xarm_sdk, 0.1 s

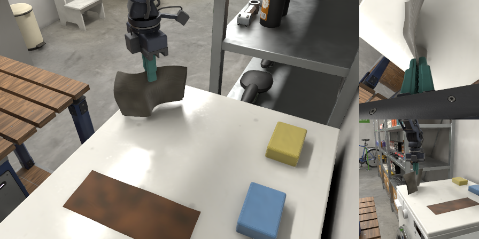R 577 241 974, 0 0 -100, 85 -52 0, 2. Camera 932 -262 1373, -36 65 -67, 88 47 -2
arm.set_servo_cartesian([577.1, 240.5, 973.7, 180.0, -0.1, 58.4])
arm.set_gripper_position(18)

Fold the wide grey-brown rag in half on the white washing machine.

arm.set_servo_cartesian([577.1, 240.5, 973.5, 180.0, -0.2, 58.3])
arm.set_gripper_position(0)
